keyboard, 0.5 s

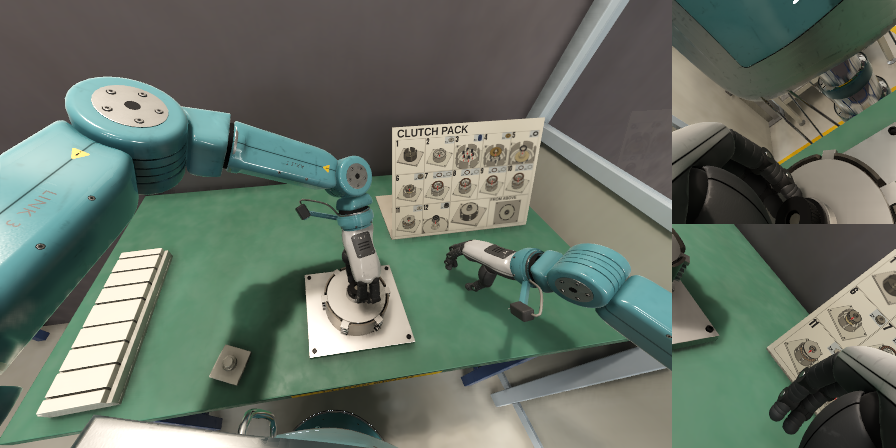R 283 478 283, -5 99 10, -43 -11 89, 40, tips 15 19 124, 23 74 125, 7 74 125. L 44 447 236, 1 100 0, -38 0 93, 26, tips 19 -26 124, 23 -67 125, 5 -67 125. Base. Camera 545, 0 74 68, 100 0 0

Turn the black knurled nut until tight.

R> x1 L> e25 x16 thumb -3 1 1 index 0 1 0
